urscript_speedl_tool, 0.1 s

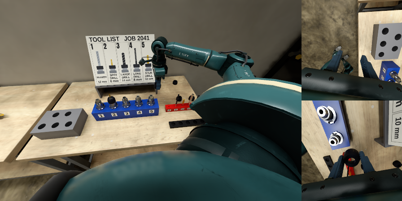R 39 356 473, 0 100 0, -11 0 99, 41. L -502 287 102, 0 100 0, 17 0 99, 50. Base. Head -40 46. Camera 1339, 0 72 70, 100 0 0

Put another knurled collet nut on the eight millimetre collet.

speedl(in_tool([0.171, -0.063, -0.003, 0.00, 0.00, 0.00]), a=5) # right
rq_move(183) # right
speedl(in_tool([0.000, 0.000, 0.000, 0.00, 0.00, 0.00]), a=5) # left
rq_move(139) # left
set_base([0.000, 0.000, 0.00])
set_head([0.00, 0.00])
